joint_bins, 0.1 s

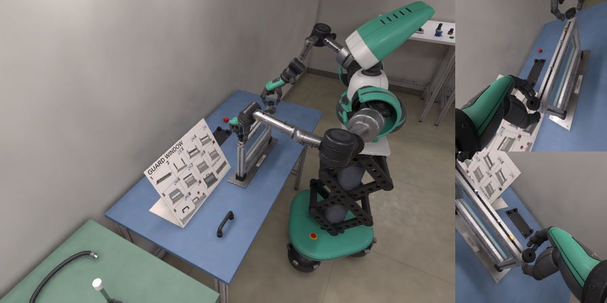R joints 117 48 -107 130 65 -72 81, 434 -81 1027, 0 -1 -100, 99 12 0, 38, tips 15 21 124, 24 74 125, 5 73 125, -10 41 59, -22 40 53. L joints 112 66 -106 98 113 -56 -29, 519 241 1028, -1 1 -100, -58 82 1, 37, tips 15 -21 124, 24 -73 125, 7 -73 126, -10 -41 59, -21 -40 53. Torso joints 276. Base. Camera 330 1205 1791, 19 -73 -65, -97 -25 -1

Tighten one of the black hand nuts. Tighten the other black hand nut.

127 135 128 124 143 146 84 102 128 128 128 128 128 128 128 128 128 128 128 128 128 128 128 136 129 120 140 97 129 184 103 128 128 128 128 128 128 128 128 128 128 128 128 128 128 128 128 128 128 128
